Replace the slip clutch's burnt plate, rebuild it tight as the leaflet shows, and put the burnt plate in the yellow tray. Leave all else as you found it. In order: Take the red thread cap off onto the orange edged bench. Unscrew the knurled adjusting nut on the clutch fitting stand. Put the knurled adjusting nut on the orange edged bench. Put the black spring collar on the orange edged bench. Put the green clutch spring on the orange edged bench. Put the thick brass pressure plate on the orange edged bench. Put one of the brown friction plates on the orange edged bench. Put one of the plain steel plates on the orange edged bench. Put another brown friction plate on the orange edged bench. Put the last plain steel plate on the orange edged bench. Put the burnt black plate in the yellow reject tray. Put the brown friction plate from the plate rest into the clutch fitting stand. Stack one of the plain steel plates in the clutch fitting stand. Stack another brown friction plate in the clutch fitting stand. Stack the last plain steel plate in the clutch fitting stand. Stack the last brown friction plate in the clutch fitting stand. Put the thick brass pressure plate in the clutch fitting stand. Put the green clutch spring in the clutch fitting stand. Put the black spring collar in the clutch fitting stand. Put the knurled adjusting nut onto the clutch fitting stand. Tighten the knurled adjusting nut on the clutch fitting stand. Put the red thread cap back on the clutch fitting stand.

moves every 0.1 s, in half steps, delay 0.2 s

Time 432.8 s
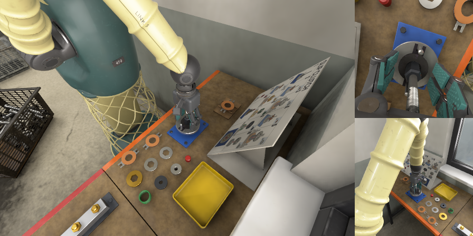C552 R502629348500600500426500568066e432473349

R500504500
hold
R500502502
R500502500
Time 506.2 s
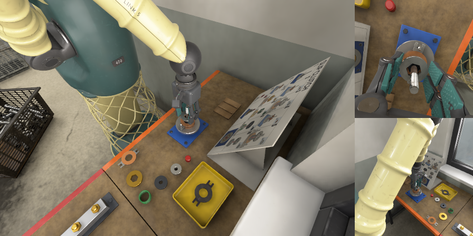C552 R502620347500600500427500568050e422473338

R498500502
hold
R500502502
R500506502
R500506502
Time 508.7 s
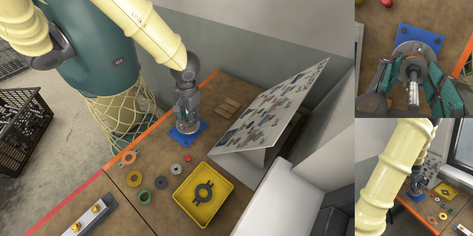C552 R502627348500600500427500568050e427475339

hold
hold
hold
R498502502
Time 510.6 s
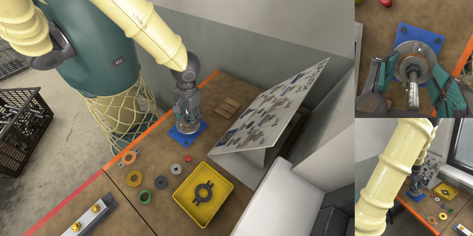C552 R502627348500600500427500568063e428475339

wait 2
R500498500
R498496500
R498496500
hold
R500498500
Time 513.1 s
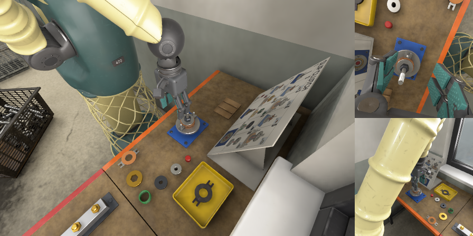C552 R490604342501600500427501568068e402464337

R432534466
R434536464e469506476
R432536464
R428534464
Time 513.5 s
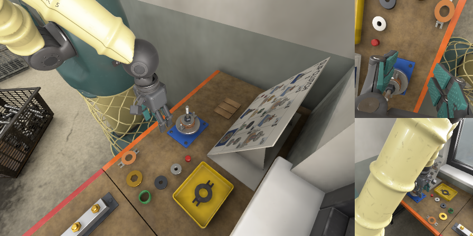C552 R475611334501600500427500568068e393465332

R428532464
R432532462
R436536462
R440538464
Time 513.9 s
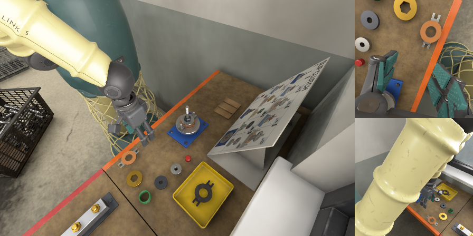C552 R459619325501600500427500568068e385466327

R451538475
R467536484
R482538493
R496538498e539514492
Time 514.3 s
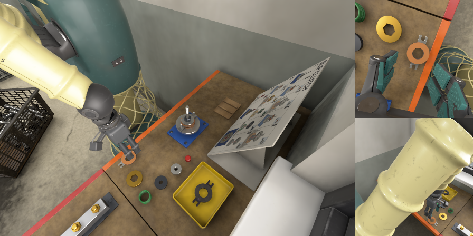C552 R446627318501600501427500568068e381468323

R500532500
R500520502
R500510502
hold
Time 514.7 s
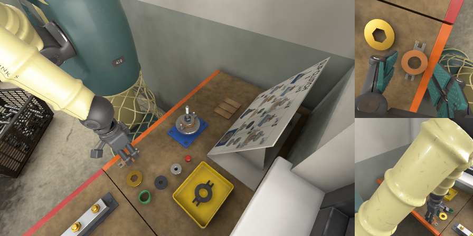C552 R444636317500600500427500568068e389471321

hold
R500500500
R500504502
R500508502500500500503
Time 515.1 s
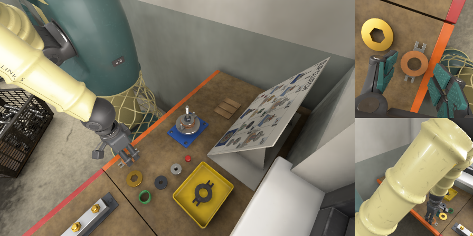C552 R444637317500600500427500568068e390471321

R498514500500500500503
R498518500500500500496
R500520500
R500520498
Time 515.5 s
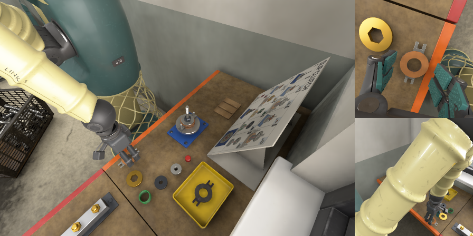C552 R444639317500600500427500568071e394473320

R498514498
R498508500
hold
hold
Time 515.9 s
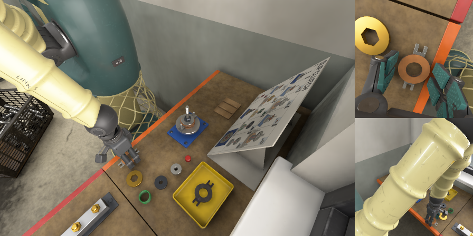C552 R443643317500600500427500568066e397474320

R500500502500500500482
hold
R500500500
hold
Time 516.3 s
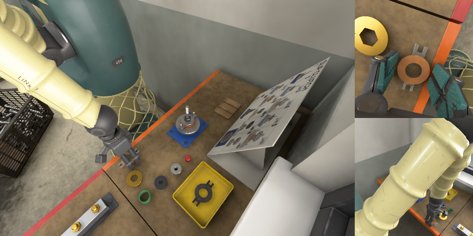C552 R443643317500600500427500568063e398474320

hold
hold
R500500500500500500504
hold
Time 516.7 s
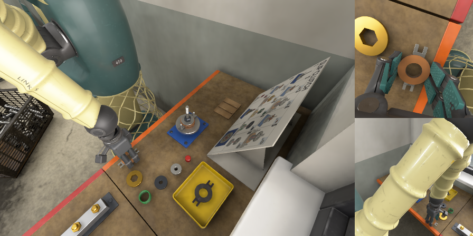C552 R443643317500600500427500568055e398474320

hold
hold
R502496500
R500490500
R500478500
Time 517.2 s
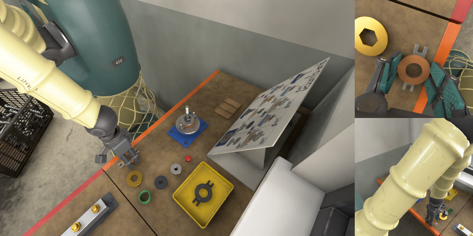C552 R443643317500600500427500568055e397474320

R500466500
R498452500
R500444502
R510442505
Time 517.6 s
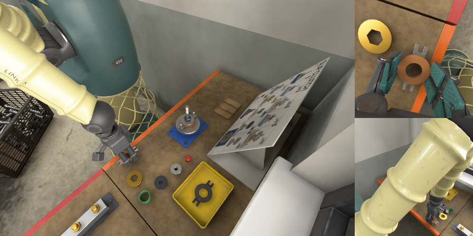C552 R443638316500600500427500568055e392472320

R519444509
R539448516
R557454525
R566460534
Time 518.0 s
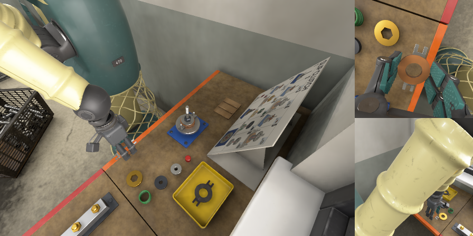C552 R446625318501600500427500568055e380468323

R570464540e529494514
R568464538500500500500
R566462538
R568460538
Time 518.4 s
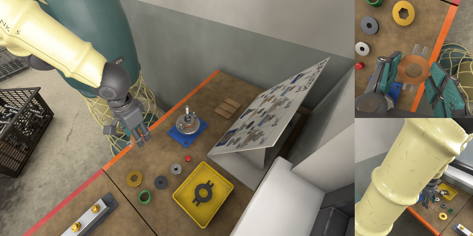C552 R462615326500600499427500568055e386465329

R568458540
R570460540
R572464538
R570472536
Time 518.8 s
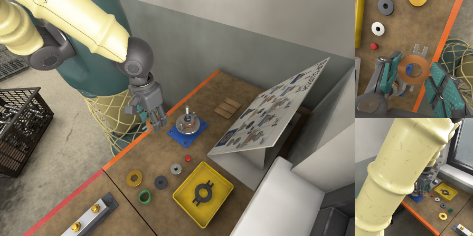C552 R477606335500600499427500568055e393463334

R566482536
R564492534
R562496532e548514509
R553500523
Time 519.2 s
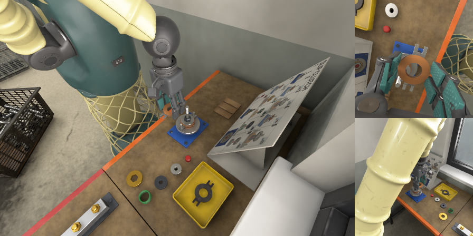C552 R492602343499600500427500568055e403464338

R541504516
R525508512
R514512509
R506520504
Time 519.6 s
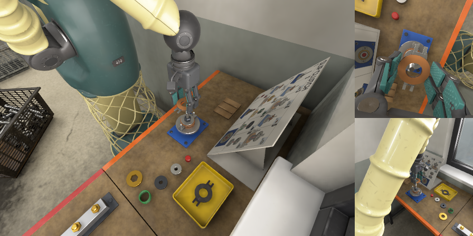C552 R501602347500600500427500568055e410466339

R502528502
R500534500
R500534502
R500532502
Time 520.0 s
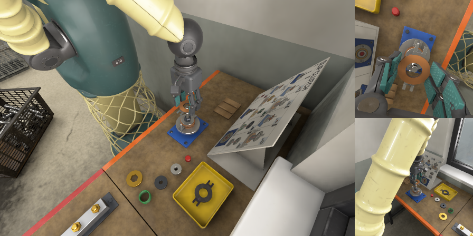C552 R503609347500600500427500568055e416468339

R500530500
R500530500
R498528502
R500520502
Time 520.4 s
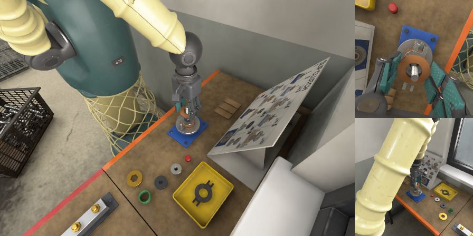C552 R503615347500600500427500568055e419470339

R500512502
R498506502
hold
hold
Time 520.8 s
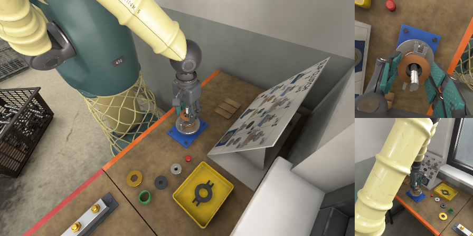C552 R502619348500600500427500568055e422472339

hold
R500502500
R500504498
R500506498
R500506500
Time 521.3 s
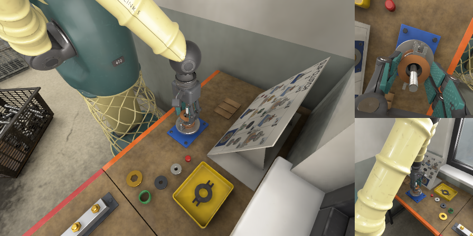C552 R502620347500600500427500568055e423472339

R500508502
R500508500
R500506500
hold
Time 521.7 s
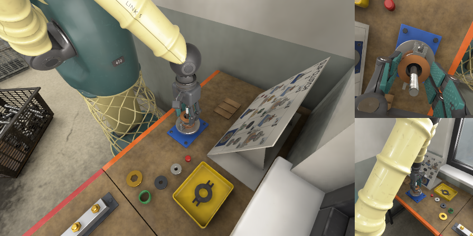C552 R502622347500600500427500568055e424473339

R500502500
R500502502
R500502500
R500502500
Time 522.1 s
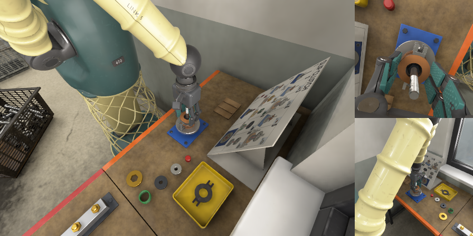C552 R502622347500600500427500568055e424473339

R500504500
R500504502
R500504500
R498504500
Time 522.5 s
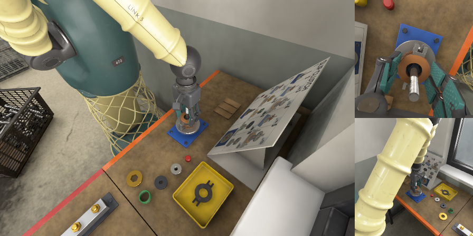C552 R502623348500600500427500568055e425474339

R498506500
R500508500
hold
R500502500
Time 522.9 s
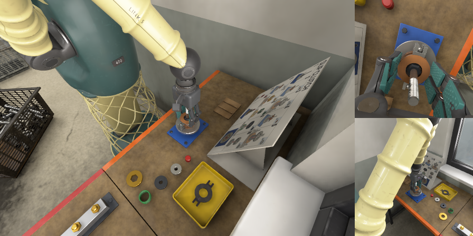C552 R502625348500600500427500568055e426474339

R500502500
hold
R500502500
R500502500
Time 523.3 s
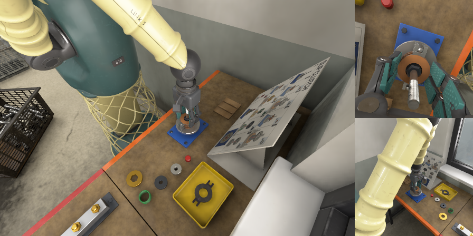C552 R502625348500600500427500568055e427474339

R500502500
R500502498
R500502498
hold
R500504498
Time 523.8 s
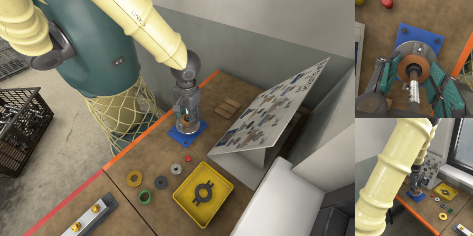C552 R502626347500600500427500568055e427475339

R500504500
R500500500
hold
hold
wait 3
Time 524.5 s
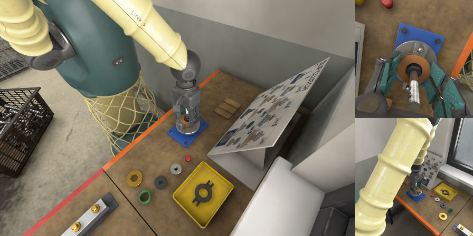C552 R502626347500600500427500568055e427475339

R500500500500500500515
R500500500500500500512
hold
R500500500
hold
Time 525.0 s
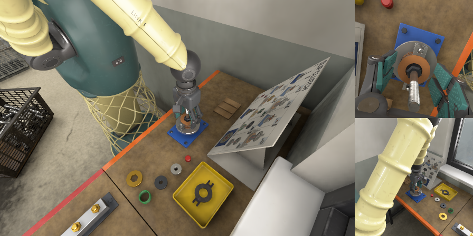C552 R502626347500600500427500568068e427475339

hold
R500498500
R500496500
R502496500
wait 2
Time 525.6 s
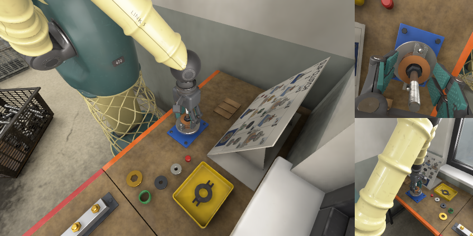C552 R502625347500600500427500568068e427475339

R500490502
R498480502
R500464502
R500452502
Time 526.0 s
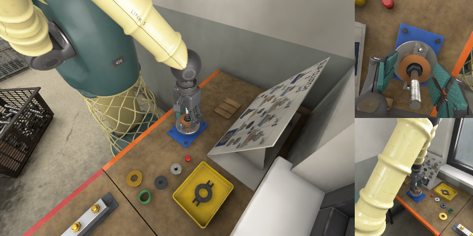C552 R503624347500600500427500568068e425474339

R500446500
R498444500
R496446498
R492450494
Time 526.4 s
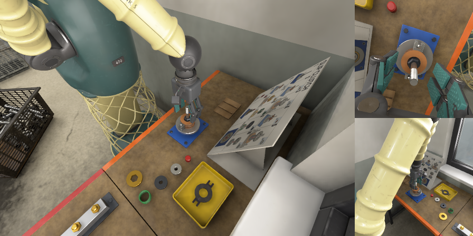C552 R502613347500600500427500568068e417469340

R483462483
R470476470
R458492457
R451506449
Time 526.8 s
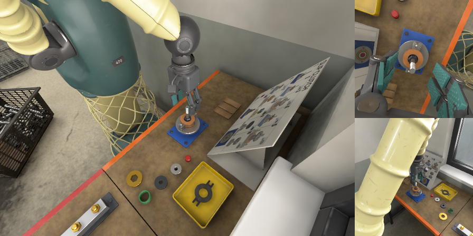C552 R500604346500600500427500568067e411466339

R447516445
R445522441
R441528440
R442532438
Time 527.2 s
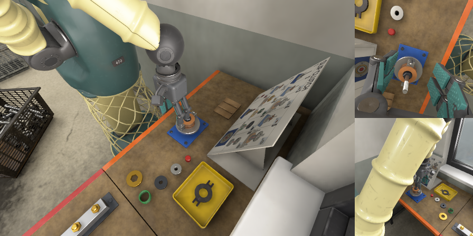C552 R488606333500600500427500568068e399466331

R441534440e462514464
R443532441
R443534443
R443534445
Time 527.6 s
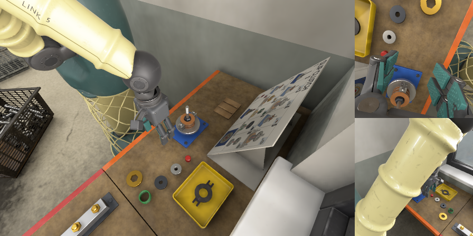C552 R475613320500600500427500568068e390470323

R443532445
R443530443
R445532447
R453534453
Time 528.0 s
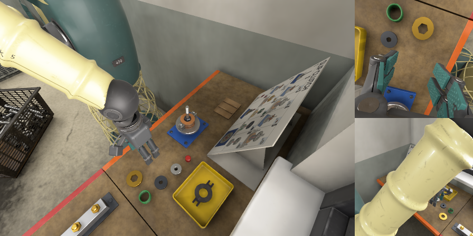C552 R463620307500600501427500568068e382473316

R466536466
R479538481e505516480
R490538491
R496538498
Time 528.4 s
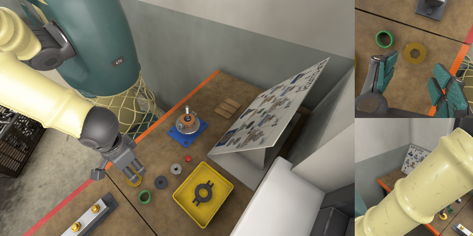C552 R453628298500600501427500568068e379477311

R500530500
R500516500
R500506502
hold
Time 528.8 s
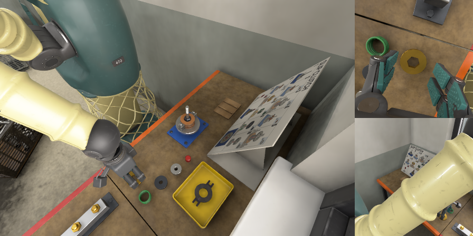C552 R452635297500600500427500568068e384480309

hold
R500500500
hold
R500502500
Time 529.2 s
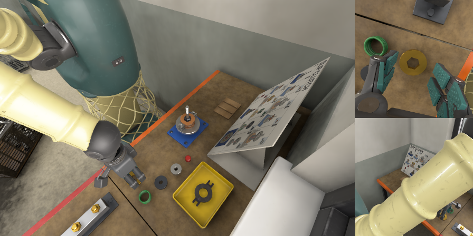C552 R452636297500600500427500568068e384480309

R502504500
R502508500
R502514500
R502518500
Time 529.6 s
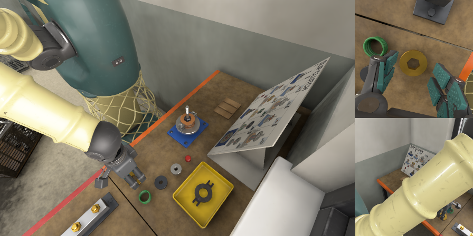C552 R452637297500600500427500568068e384480309

R502518498
R500516498
R500514496500500500503
R500510498500500500503
